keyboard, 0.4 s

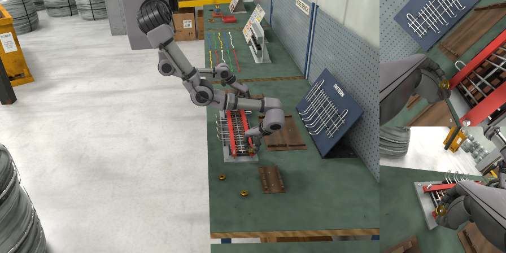R 224 894 1215, 0 100 -1, -61 0 79, 23, tips 14 28 124, 22 67 125, 5 67 124, -12 42 57, -28 39 52. L 236 894 1680, 0 100 0, -98 0 19, 22, tips 16 -27 124, 22 -65 125, 5 -65 125, -12 -42 56, -28 -39 51. Base. Camera 955, -4 52 85, 100 7 0

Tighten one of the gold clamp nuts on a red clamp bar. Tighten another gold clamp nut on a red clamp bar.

R> a1 f1 e44 x15 thumb 0 0 -1 middle 0 -1 0 little 0 1 -1 L> f1 s1 e44 x15 ring 0 -1 0
